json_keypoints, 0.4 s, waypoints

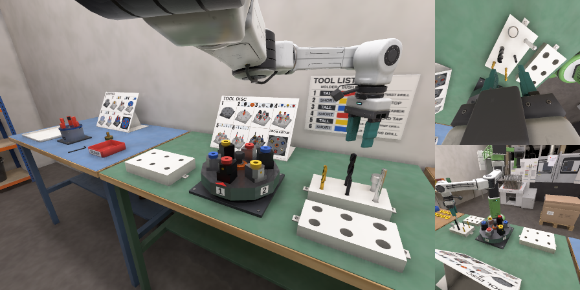R 626 -518 202, 0 0 -100, -100 5 0, 45. Base. Camera 188 6 415, 91 -21 -36, -24 -97 -4
{"arm": {"points": [626.8, -518.1, 321.9, 659.0, -519.5, 201.8, 593.7, -516.1, 202.1]}, "base": [0.0, 0.0, 0.000]}

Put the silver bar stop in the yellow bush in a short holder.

{"arm": {"points": [596.0, -575.6, 262.3, 628.7, -577.7, 142.4, 563.4, -574.0, 142.3]}, "base": [-0.2, -0.3, 0.000]}
